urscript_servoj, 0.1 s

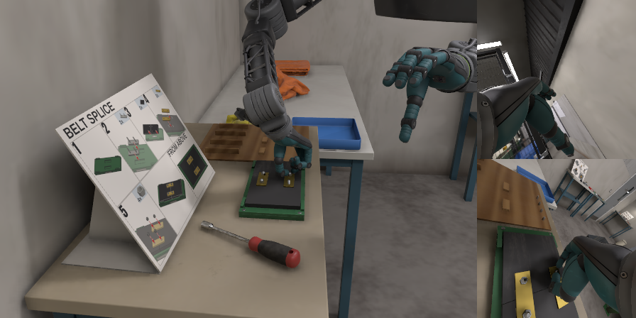R joints 63 12 -98 64 98 -88 -136, 430 -42 22, 5 6 -100, -99 -13 -6, 4, tips 18 33 106, 18 61 108, 6 43 74, -10 40 66. L joints -9 45 -14 130 -44 -52 78, 539 325 299, 79 22 -57, -55 -15 -82, 96, tips 15 12 123, 21 -106 124, 4 -106 125, -13 -107 122. Torso joints 551. Base. Camera 1045 698 479, -49 -78 -39, -84 54 -2
servoj([1.0993, 0.2037, -1.7039, 1.1202, 1.7034, -1.5405, -2.3767]) # right
rq_move(243) # right
set_thumb([0.018, 0.033, 0.106]) # right
set_index([0.018, 0.061, 0.108]) # right
set_middle([0.006, 0.043, 0.074]) # right
set_ring([-0.010, 0.040, 0.066]) # right
servoj([-0.1657, 0.7899, -0.2491, 2.2631, -0.7649, -0.9148, 1.3569]) # left
rq_move(0) # left
set_thumb([0.015, 0.012, 0.123]) # left
set_index([0.021, -0.106, 0.124]) # left
set_middle([0.004, -0.106, 0.125]) # left
set_ring([-0.013, -0.107, 0.122]) # left
set_torso([0.551])
set_base([0.000, 0.000, 0.0000])

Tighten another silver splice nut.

servoj([1.0993, 0.2039, -1.7046, 1.1205, 1.7023, -1.5397, -2.3742]) # right
rq_move(255) # right
set_thumb([0.018, 0.038, 0.106]) # right
set_index([0.019, 0.056, 0.108]) # right
set_middle([0.006, 0.044, 0.074]) # right
